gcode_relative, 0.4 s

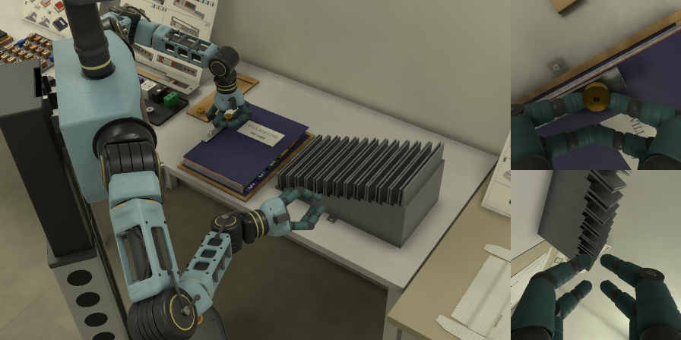R 443 -182 170, 96 23 -14, -5 65 76, 9, tips 19 -13 131, 19 13 131, -19 13 131, -19 -13 131. L 364 316 44, 0 0 -100, 99 13 0, 17, tips 19 17 108, 19 -16 108, -19 -5 104, -19 5 104. Base. Camera 106 -1152 1211, 16 72 -67, 96 -27 -7

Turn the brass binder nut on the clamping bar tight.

T1 G91 G1 X0.0 Y0.0 Z0.0 A0.0 B0.0 C0.0 S9.1
T2 G91 G1 X-2.3 Y0.0 Z-0.1 A0.0 B0.1 C-6.9 S1.6
